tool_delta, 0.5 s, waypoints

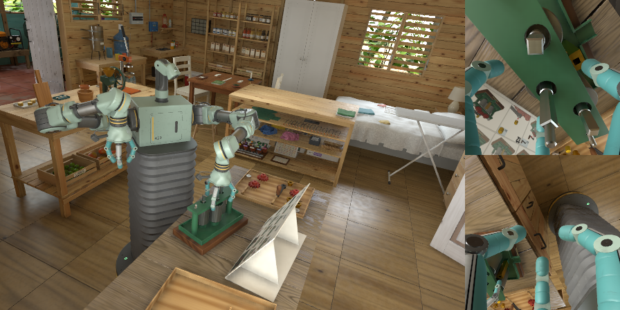R -369 582 1066, 0 100 0, -22 0 98, 46, tips 0 -31 147, 27 16 147, -27 15 146. L 13 744 1103, -3 100 1, -73 -3 69, 101, tips 0 59 147, 50 -30 147, -50 -29 147. Base. Camera 910, 5 43 90, 99 -10 0

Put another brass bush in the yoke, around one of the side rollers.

R500500500500500500501t500500500i500500500m500501500 L432503435500501476493t500495500i495504500m505503500 B500500500
